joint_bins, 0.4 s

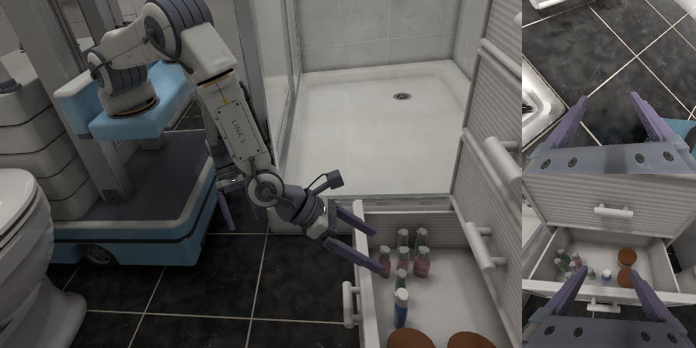R joints 37 65 94 -55 -34 -157, 826 -455 327, 76 0 -65, 1 -100 1, 80. L joints -60 88 112 -1 -55 -154, 483 -170 128, 28 -51 -81, -60 -75 27, 80. Torso joints 235. Camera 765 -939 856, -21 79 -57, 98 15 -15

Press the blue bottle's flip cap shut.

136 125 143 133 109 113 254 128 128 128 128 128 128 255 128
